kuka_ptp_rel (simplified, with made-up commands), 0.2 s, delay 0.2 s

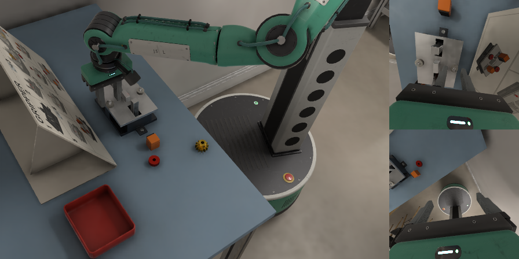R joints 19 7 -33 104 18 -115 38, 495 -80 217, 0 0 -100, 0 -100 0, 110. L joints 37 24 -50 65 43 -80 -40, 632 237 75, -1 1 -100, 93 37 0, 33. Torso joints 945. Base. Camera 692 951 889, -24 -57 -79, -96 24 12

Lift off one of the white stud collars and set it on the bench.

; hold
